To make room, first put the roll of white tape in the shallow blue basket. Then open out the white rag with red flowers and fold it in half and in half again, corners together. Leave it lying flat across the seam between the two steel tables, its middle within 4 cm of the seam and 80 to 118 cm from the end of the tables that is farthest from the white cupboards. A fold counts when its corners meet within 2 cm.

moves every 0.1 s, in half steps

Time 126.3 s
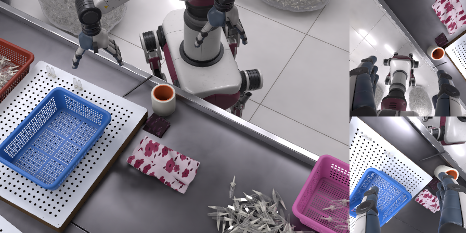C554 R433845555500600500597500523126t500425645i523574647m500574647r477574647e502757581 L534824561500600500403500476126t500576645i523426647m500426647r477426647e606769593

hold
R500502500
R504506499499498498500
R509514496500496494500
R514524493500494489500
R524536489499492485500e466492494
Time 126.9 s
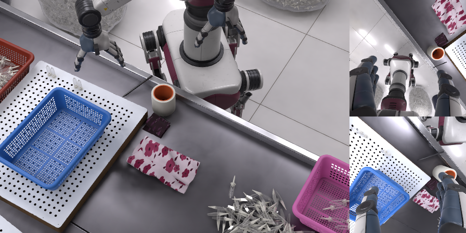C554 R435847554504600500596496526126t500425645i523574647m500574647r477574647e500757580 L534824561500600500403500476126t500576645i523426647m500426647r477426647e606769593

R531544486499490479500e457488493
R543548484497488475500e452488492
R553554482496486472500e447490490
R567556479493484469500e437490492
R583552475490484463500e429490493
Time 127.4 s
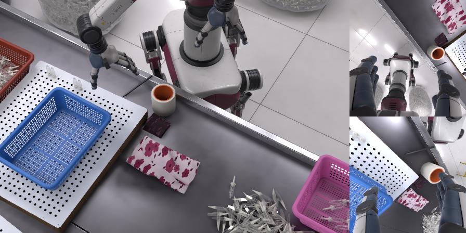C554 R447861550526596499590476537126t500425645i523574647m500574647r477574647e488755577 L534824561500600500403500476126t500576645i523426647m500426647r477426647e606769593

R599544474486482458500e423492495
R614534472483480455500e413496496
R625522470481480454500e410498500
R634508471481480456500e413502501
R638500476482480462500e423506499
